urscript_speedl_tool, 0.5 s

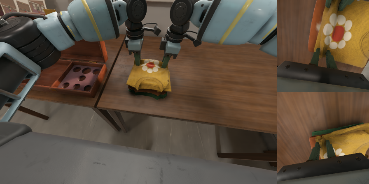R 128 307 368, -8 100 1, -15 -1 -99, 21. L -1 307 389, 8 100 -1, -16 0 -99, 21. Base. Head 8 57. Camera 1115, 0 84 55, 100 0 0

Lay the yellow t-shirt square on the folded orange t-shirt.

speedl(in_tool([0.000, -0.017, 0.000, -0.01, 0.00, 0.00]), a=5) # right
rq_move(170) # right
speedl(in_tool([0.000, -0.016, 0.003, 0.00, 0.00, -0.01]), a=5) # left
rq_move(169) # left
set_base([0.000, 0.000, 0.000])
set_head([0.00, 0.00])
